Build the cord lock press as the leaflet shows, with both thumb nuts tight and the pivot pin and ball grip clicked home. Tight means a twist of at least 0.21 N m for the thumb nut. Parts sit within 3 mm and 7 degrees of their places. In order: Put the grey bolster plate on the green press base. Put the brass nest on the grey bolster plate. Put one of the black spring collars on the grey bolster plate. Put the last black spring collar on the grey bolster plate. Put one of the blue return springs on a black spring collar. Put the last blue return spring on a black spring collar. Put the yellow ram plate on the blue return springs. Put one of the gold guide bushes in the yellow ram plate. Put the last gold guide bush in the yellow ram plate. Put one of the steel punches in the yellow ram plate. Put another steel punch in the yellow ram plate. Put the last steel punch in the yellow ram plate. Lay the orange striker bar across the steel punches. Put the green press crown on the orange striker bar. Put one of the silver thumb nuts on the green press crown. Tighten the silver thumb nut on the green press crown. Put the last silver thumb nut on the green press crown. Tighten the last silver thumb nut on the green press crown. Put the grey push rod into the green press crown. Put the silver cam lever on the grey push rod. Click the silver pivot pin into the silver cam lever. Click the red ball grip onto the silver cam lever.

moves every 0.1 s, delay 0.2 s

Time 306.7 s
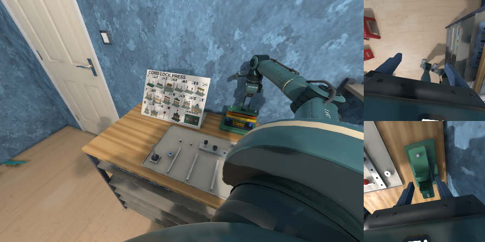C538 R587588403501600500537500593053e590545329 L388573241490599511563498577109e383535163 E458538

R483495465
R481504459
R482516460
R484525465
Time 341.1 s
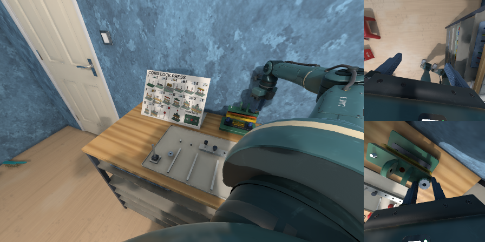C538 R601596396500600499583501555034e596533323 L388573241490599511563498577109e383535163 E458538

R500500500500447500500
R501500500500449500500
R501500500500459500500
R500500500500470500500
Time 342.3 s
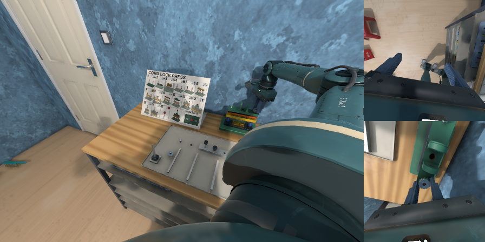C538 R601596399501600500485500599027e596533323 L388573241490599511563498577109e383536163 E458538

R500501501
R500501501501502500500
R500501501501510500500
R500501501500522500500
R500501501500536500500
R500501501500546500500
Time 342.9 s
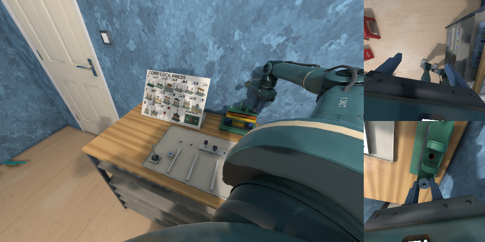C538 R601596399501600500495500600027e596533323 L388573241490599511563498577109e383535163 E458538

R500501501500551500500
R500501501501552500500
R500501501501553500500
R501501501500553500500
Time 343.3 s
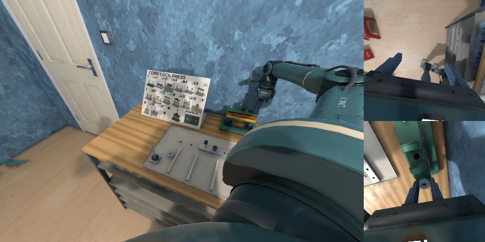C538 R601596397501600499549500587027e596533323 L388573241490599511563498577109e383536163 E458538

R500501501500553500500
R500501501500553500500
R500500501500553500500
R500500501500552500500
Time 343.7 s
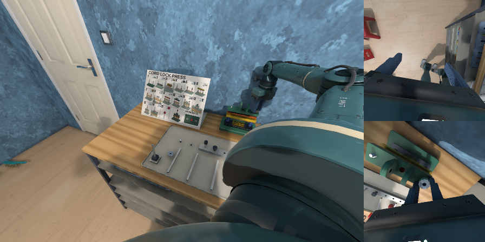C538 R600596395500600499596500529027e596533323 L388573241490599511563498577109e383536163 E458538

R501500501501552500500
R500500501501553500500
R500500501500552500500
R500500501500552500500
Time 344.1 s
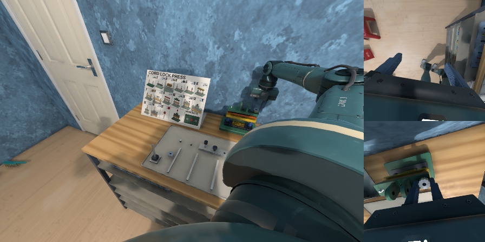C538 R598596394499600499584500446027e596532323 L388573241490599511563498577109e383536163 E458538

R500500501500553500500
R500500501500552500500
R500500501500552500500e498494500
R501500501500553500500
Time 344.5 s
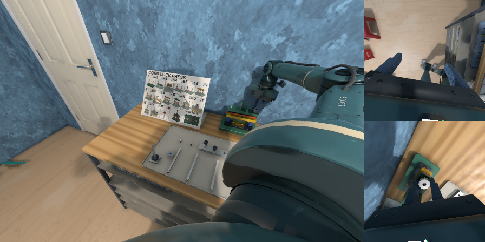C538 R596596396499600500524500403027e596532323 L388573241490599511563498577109e383535163 E458538

R501500501500553500500
R501500501500550500500
R500500501500541500500
R500500501500531500500
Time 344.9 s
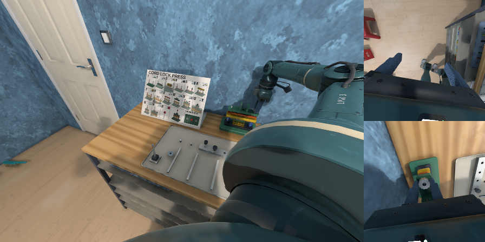C538 R595596398499600501450500413027e595530324 L388573241490599511563498577109e383535163 E458538

R500500501500517500500
hold
hold
R500500501500500500514
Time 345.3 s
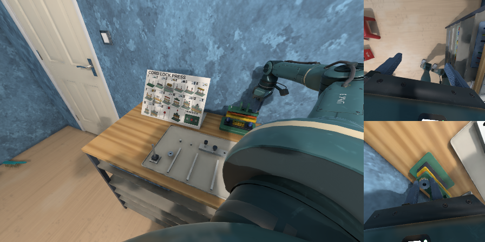C538 R596596399499600501422500438027e595530323 L388573241490599511563498577109e383535163 E458538

R500500501500500500508
hold
hold
R500499499500498500500
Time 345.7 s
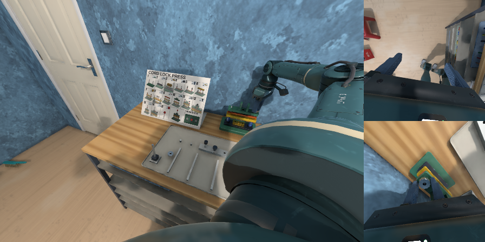C538 R596596399499600501421500438035e595530323 L388573241490599511563498577109e383535163 E458538

R500499499500489500500
R501499500500478500500
R501500500500464500500
R500501500500453500500
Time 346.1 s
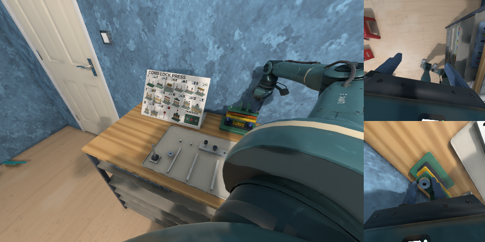C538 R596596399499600501425500433035e595530323 L388573241490599511563498577109e383535163 E458538

R499501500500449500500
R499500500500448500500
R500500500500448500500
R500500500500447500500
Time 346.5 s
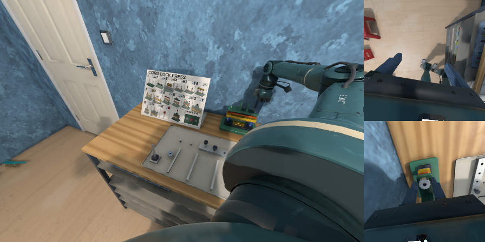C538 R595596397498600500486500401035e596531323 L388573241490599511563498577109e383535163 E458538

R501500500500448500500
R501500500501447500500
R500501500500448500500
R500500500500447499500
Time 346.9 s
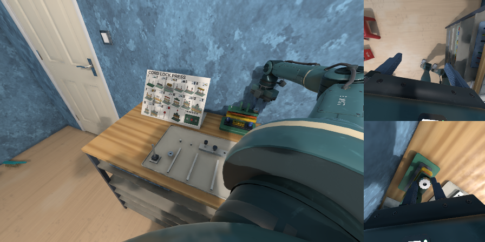C538 R597596395498600500551500414035e596532323 L388573241490599511563498577109e383535163 E458538

R500500500500448499500
R500499500500448500500
R500500500500448500500
R500500500500448500500
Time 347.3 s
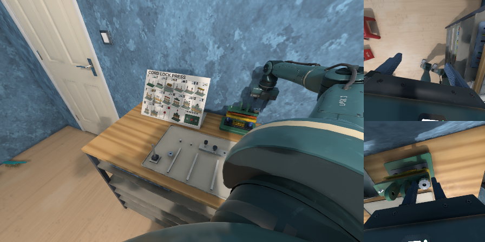C538 R599596395500600499598500482035e596532323 L388573241490599511563498577109e383535163 E458538

R500500500500447500500
R500500500500448500500
R500500500500448500500
R499500500500448500500
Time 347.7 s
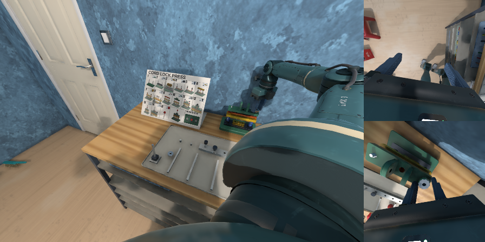C538 R601596396500600499583500555035e596532323 L388573241490599511563498577109e383535163 E458538

R500500500500448500500
R500501500500449499500
R500500500500458499500
R500500500500469500500
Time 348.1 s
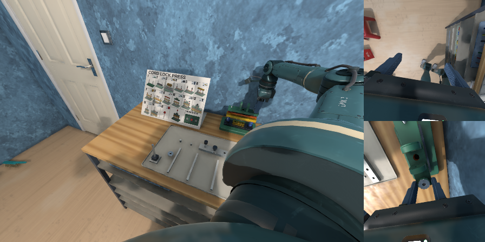C538 R601596398501600500523500597035e596533323 L388573241490599511563498577109e383535163 E458538

R500500500500484500500
hold
R500500500500499500500
R500500500500500500465
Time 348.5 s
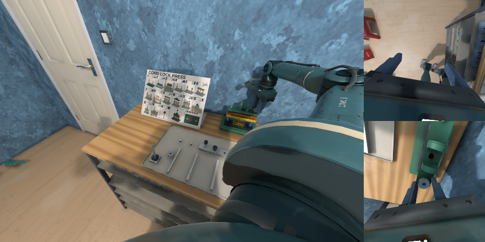C538 R601596399501600500486500599035e596533323 L388573241490599511563498577109e383535163 E458538

hold
hold
hold
R500500500500502500500
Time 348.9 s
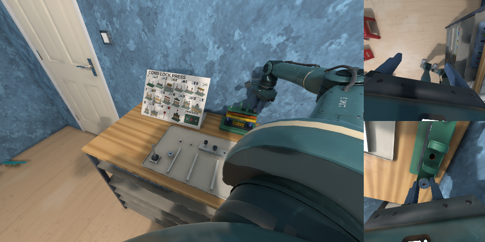C538 R601596399502600500485500599028e596533323 L388573241490599511563498577109e383535163 E458538

R500500500500510501500
R500500500500521500500
R500500500500535500500
R499500500500545500500
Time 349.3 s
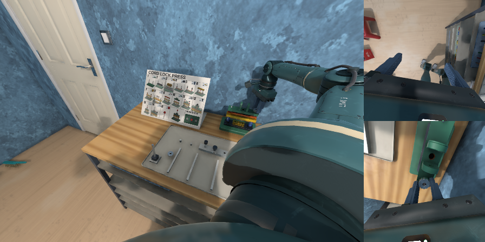C538 R601596399501600500495500600027e596533323 L388573241490599511563498577109e383535163 E458538

R499500500500549500500
R499499500500550500500
R499499500500550500500
R500499501501551500500
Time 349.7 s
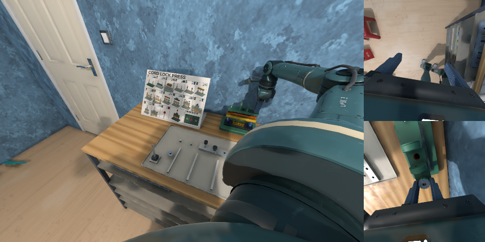C538 R601596397501600499555500583027e596532323 L388573241490599511563498577109e383535163 E458538

R500499501501551500500
R500499501500549500500
R500499501500540500500
R500499501501529500500
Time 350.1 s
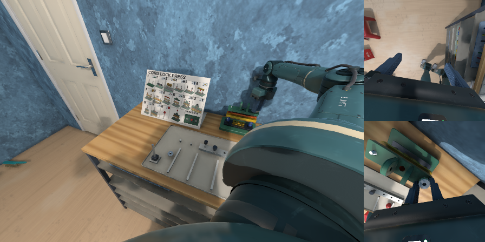C538 R600596395500600499597500525027e596532323 L388573241490599511563498577109e383535163 E458538

R500499501501516500500
hold
hold
R500499501500507500500
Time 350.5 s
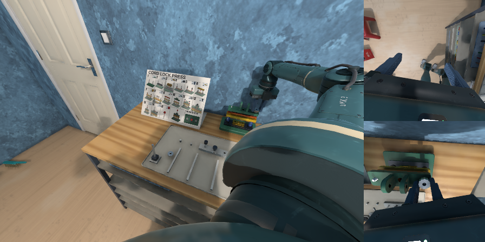C538 R599596394500600499599500489027e596532323 L388573241490599511563498577109e383535163 E458538

R500499501500515500500
R500499501501525500500
R500499501501532500500
R500499501500535500500
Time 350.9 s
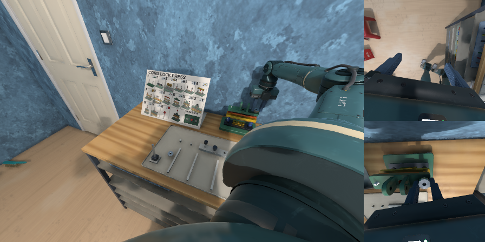C538 R599596394499600499598500478027e596532323 L388573241490599511563498577109e383535163 E458538

R500499501500534500500
R500499500500529500500
R500499500501521500500
R500499500501511500500
